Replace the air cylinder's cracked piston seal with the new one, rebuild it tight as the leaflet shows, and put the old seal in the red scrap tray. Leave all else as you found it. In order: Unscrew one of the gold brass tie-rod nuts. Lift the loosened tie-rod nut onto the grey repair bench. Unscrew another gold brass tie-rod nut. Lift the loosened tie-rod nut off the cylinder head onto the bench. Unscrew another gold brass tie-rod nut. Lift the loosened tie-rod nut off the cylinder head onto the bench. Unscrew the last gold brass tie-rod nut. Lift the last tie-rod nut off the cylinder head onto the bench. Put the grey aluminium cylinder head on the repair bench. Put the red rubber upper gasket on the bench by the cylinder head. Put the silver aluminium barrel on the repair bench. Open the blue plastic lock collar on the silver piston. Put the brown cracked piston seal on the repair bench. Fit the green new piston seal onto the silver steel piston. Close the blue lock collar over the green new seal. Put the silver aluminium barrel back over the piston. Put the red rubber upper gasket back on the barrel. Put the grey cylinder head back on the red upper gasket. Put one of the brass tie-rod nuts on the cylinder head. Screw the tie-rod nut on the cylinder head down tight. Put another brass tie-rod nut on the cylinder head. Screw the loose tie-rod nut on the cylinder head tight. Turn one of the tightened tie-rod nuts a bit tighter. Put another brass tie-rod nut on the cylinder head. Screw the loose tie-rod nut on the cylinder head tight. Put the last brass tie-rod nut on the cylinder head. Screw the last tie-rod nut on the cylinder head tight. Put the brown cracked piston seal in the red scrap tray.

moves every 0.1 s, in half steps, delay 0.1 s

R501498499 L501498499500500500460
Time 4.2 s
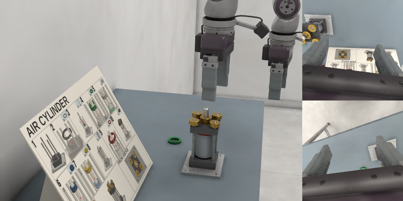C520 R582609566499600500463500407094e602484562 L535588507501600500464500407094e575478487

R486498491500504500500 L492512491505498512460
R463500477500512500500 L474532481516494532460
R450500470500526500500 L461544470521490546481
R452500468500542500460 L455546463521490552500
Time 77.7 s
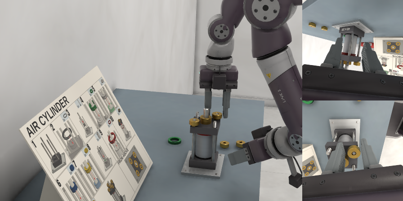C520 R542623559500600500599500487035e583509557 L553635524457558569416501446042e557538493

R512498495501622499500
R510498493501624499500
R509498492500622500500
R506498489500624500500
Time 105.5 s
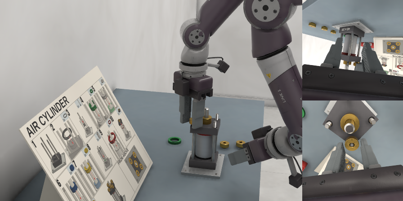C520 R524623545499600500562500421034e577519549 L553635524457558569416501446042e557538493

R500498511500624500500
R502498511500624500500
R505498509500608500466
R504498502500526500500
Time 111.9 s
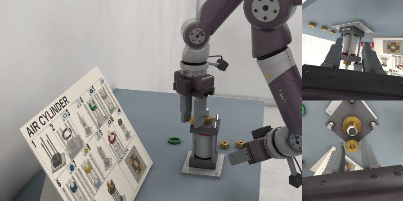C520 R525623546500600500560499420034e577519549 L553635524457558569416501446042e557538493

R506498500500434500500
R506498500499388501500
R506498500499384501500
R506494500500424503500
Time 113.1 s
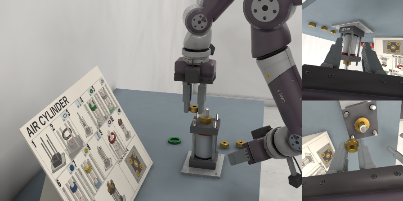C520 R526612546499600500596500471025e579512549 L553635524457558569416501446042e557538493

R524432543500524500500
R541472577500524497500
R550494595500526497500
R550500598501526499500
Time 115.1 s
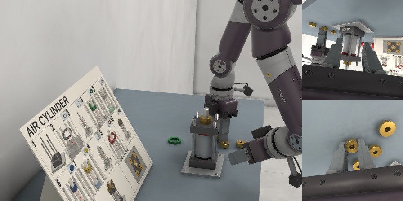C520 R550655591500600499553499416025e579535580 L553635524457558569416501446042e557538493

hold
hold
R501502499500500500511
hold
hold
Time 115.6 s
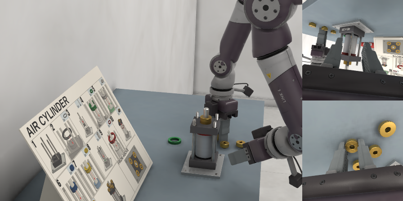C520 R550655591500600499553499415035e579535580 L553635524457558569416501446042e557538493

hold
R501478499500502500500
R501442499500506500500
R499410499501512501500
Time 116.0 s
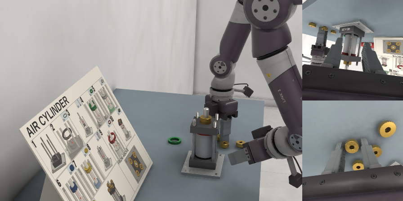C520 R550654591500600499553499415036e579534580 L553635524457558569416501446042e557538493

R499392496500520500500
R499386490499526499540
R498384486499528499540
R495388483500528497540
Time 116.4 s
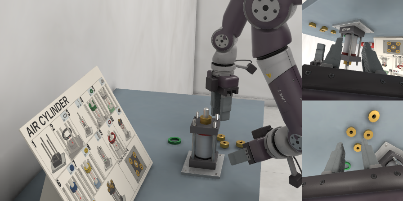C520 R549633590499600500542500409041e583516578 L553635524457558569416501446042e557538493

R494386481500528497514
R490394468499528499500
R484406447499528499500
R474430425500526497500
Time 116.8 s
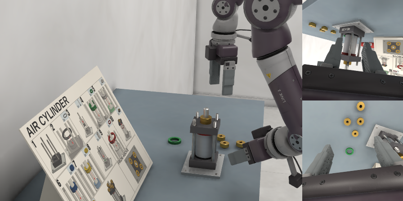C520 R547611586499600500523500403086e590499573 L553635524457558569416501446042e557538493

R468458407500526497500
R461480397499528499500
R462494391499528499500
R465518404500528500500
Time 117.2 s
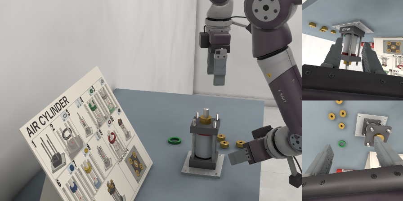C520 R541601568500600500503500400086e590494562 L553635524457558569416501446042e557538493

R474552425499528501500
R486578453499526501500
R497586479499520501500
R502566496499512501500
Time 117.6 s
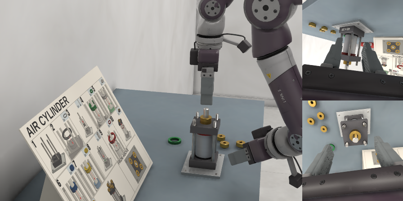C520 R535608553500600500486500401086e583503553 L553635524457558569416501446042e557538493

R503534500499506501500
hold
hold
hold
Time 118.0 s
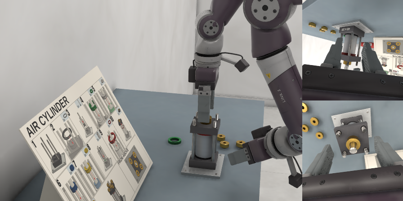C520 R534619552500600500478500402086e580509553 L553635524457558569416501446042e557538493

R500522500
R500546500
R501548499500500503500
R501534499
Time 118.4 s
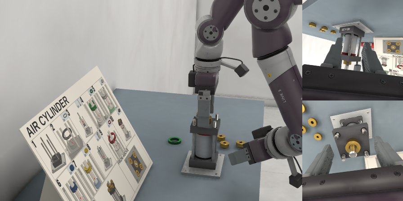C520 R534622552500600500478500402086e579513553 L553635524457558569416501446042e557538493

R501516499
hold
hold
R503498500500500500460
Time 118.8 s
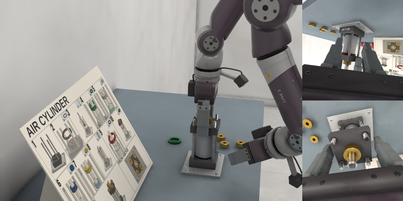C520 R534628551499600500478499402086e578516553 L553635524457558569416501446042e557538493

R503500500500500500460
R503500500500500500460
R503498500500500500490
R503492500500500500490
R503462500500500500490
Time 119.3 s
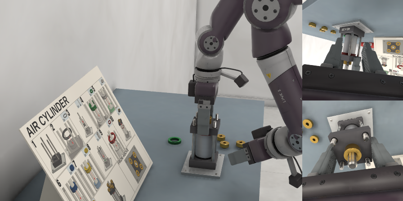C520 R534628551499600500478499402070e578516553 L553635524457558569416501446042e557538493

R503424500
R503398500
R507390507
R526422536
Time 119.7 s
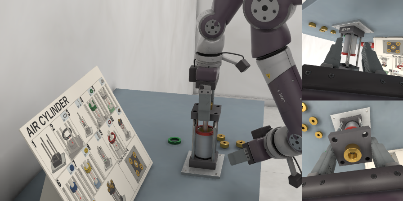C520 R534616552498600500478499402070e582506553 L553635524457558569416501446042e557538493

R546458570
R558492588
R560508594
R560530591
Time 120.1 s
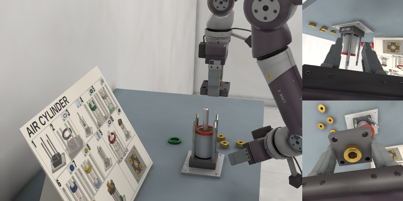C520 R540606561499600499478499402070e589496560 L553635524457558569416501446042e557538493

R556546584
R551560578
R548568575
R550572574
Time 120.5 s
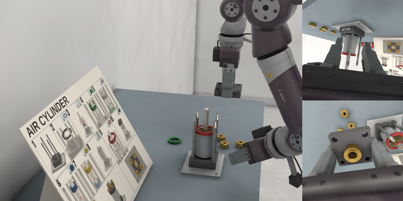C520 R553615581499600499478499402070e590499571 L553635524457558569416501446042e557538493

R550572574
R548570573
R550572571
R547572571
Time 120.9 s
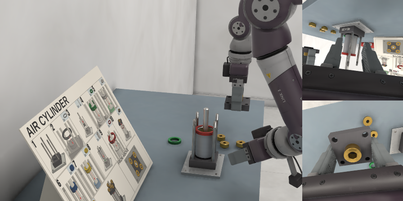C520 R563631596499600499478499402070e590510584 L553635524457558569416501446042e557538493

R544574568
R535572552
R526568536
R514550517
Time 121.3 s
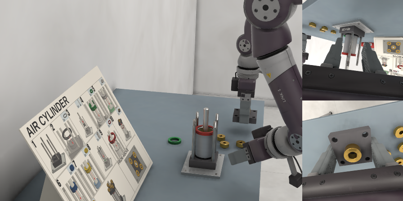C520 R572646609500600499478499402070e592524596 L553635524457558569416501446042e557538493

R504528504
R501512499
hold
hold
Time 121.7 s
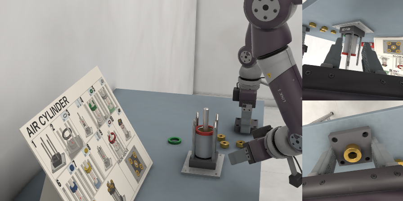C520 R573654612499600500478500402070e592530598 L553635524457558569416501446042e557538493

hold
R503504497500500500517
hold
R501502499
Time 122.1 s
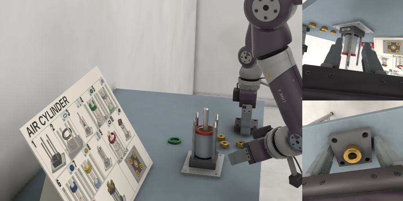C520 R573654612499600500478500402087e592531598 L553635524457558569416501446042e557538493

hold
R501478499
R501444499
R501414499
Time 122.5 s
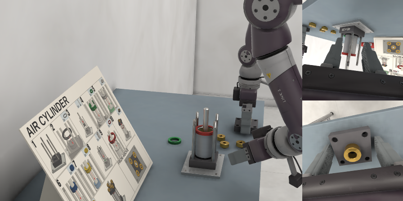C520 R573652612499600500478500402087e592530598 L553635524457558569416501446042e557538493

R500398494
R491398481500500500477
R476406459
R464420441499500499500
